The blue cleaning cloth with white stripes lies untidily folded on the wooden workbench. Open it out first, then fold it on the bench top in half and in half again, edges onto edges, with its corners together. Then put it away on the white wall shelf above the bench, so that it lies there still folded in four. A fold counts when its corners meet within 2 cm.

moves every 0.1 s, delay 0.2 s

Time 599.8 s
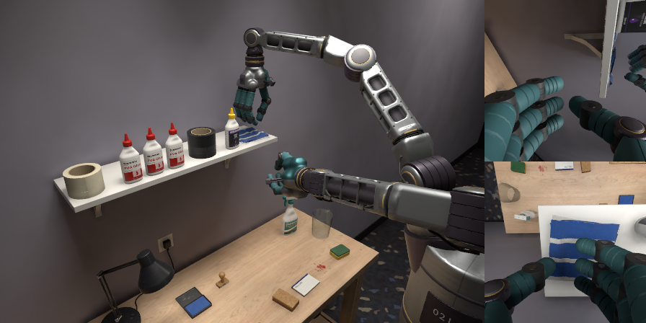C525 R513614614500600500425500434031t500469732i537529734m500529734r463528735e612547563 L537654546474534590491406533008t500521732i537485735m500485735r463485735e610590372

R504497500 L502498500
hold
hold
hold
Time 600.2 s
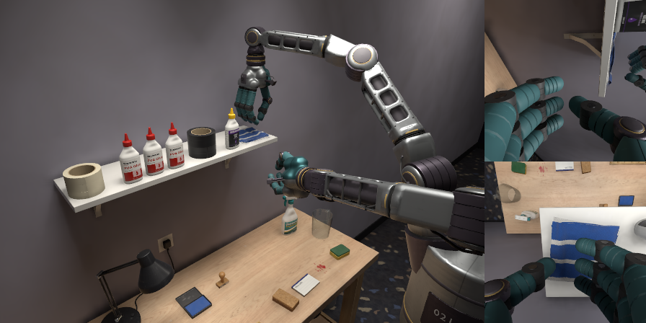C525 R514613614500600500425500434032t500469732i537529734m500529734r463528735e612547563 L538653545473534590491406533008t500521732i537485735m500485735r463485735e610590372

R516495503500493500500
R529492506500485500500 L503498499
R537491509500482501500
R538491510499482501500
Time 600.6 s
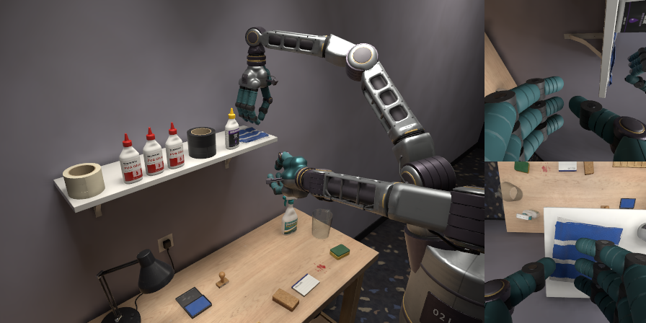C525 R517613615501600500429501429032t500469732i537529734m500529734r463528735e614546563 L537653546474534590491406533008t500521732i537485735m500485735r463485735e610590372

R536492510499483500500
R534493510499483500500
R532497508499482499500e517497502
R531501508499482500500e518499503
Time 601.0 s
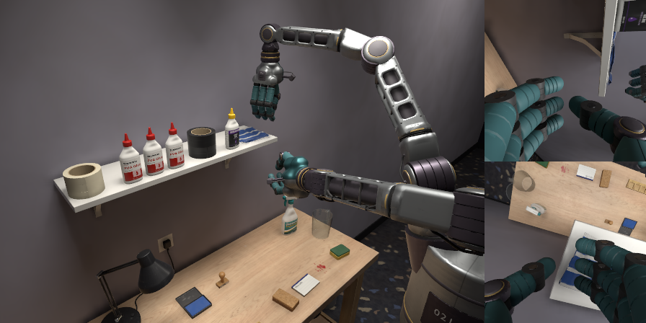C525 R531610619499600501451500413032t500469732i537529734m500529734r463528735e626540562 L538653545474534590491406533008t500521732i537485735m500485735r463485735e610590372

R528505506500483502500e525503509
R527508505500484504500
R525510505500484506500
R523512504499484507500
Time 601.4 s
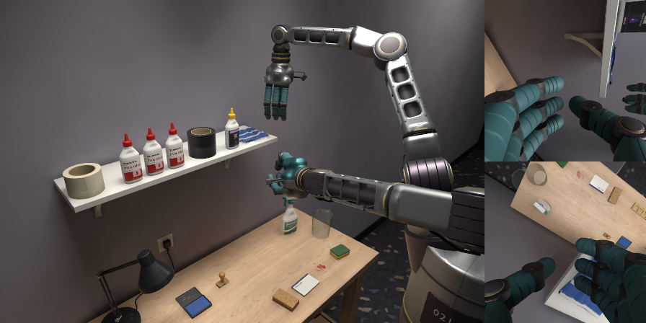C525 R541612622497600501475500403032t500469732i537529734m500529734r463528735e638537561 L537653546474534590491406533008t500521732i537485735m500485735r463485735e610590372

R521515504499484507500
R520517504499484507500
R518518503499484506500
R516520501499484507500e532528524
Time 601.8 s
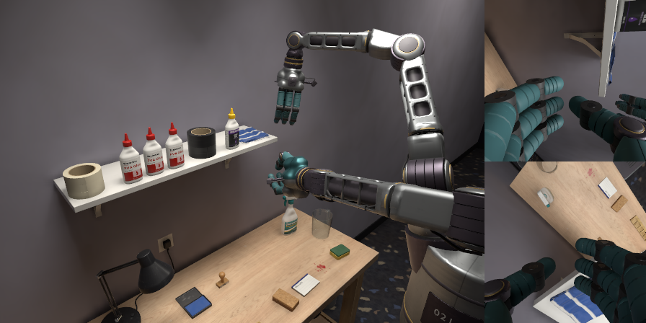C525 R550619624487599500499500400032t500469732i537529734m500529734r463528735e655538564 L538653546474534590491406533008t500521732i537485735m500485735r463485735e610590372

R513527498498485508500e535535527
R512537497497486509500
R507543494496487510500
R502542493496488510500
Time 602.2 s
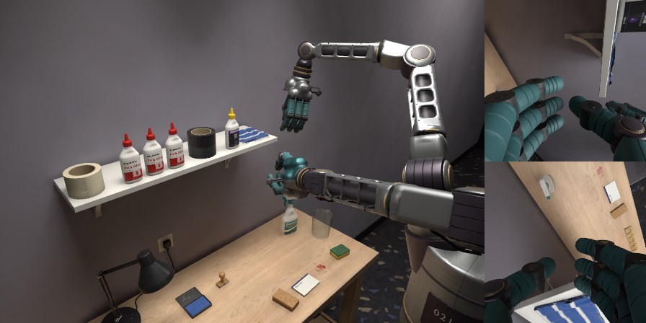C525 R555629624478597495523501403032t500469732i537529734m500529734r463528735e671548572 L538653546474534590491406533008t500521732i537485735m500485735r463485735e610590372

R500526494498493507500
R501508497
R502497498500500500500
hold
